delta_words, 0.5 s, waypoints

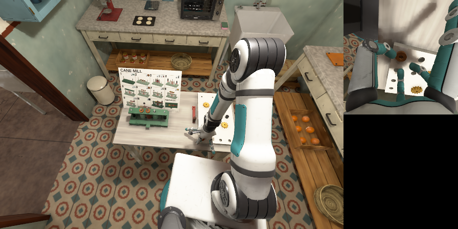R 205 902 342, 0 100 0, 70 0 72, 42, tips 0 -29 133, 113 -36 129, 17 23 132, -17 23 133, -108 -35 134. Base. Camera 926, 0 87 50, 100 0 0

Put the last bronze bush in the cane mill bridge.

R down 25 away 1 open 1t500500500i500500500m500500500r500500500l497499498 B500500500
